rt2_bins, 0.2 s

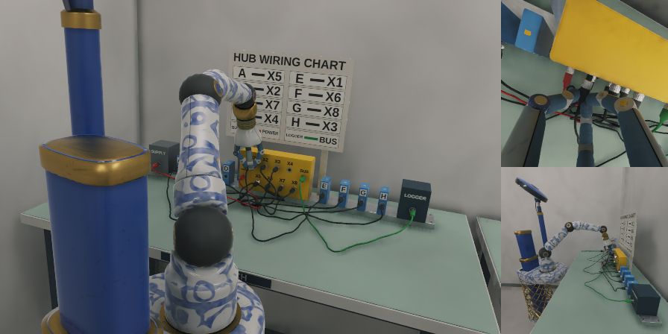R 635 268 123, 29 3 -96, 7 -100 -1, 7, tips 0 -16 146, 6 8 143, -5 7 144. Base. Camera -485 -437 545, 81 51 -31, 55 -83 6

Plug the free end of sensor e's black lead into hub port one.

0 130 128 129 128 128 128 229 128 133 125 123 125 123 132 125 123 128 128 128
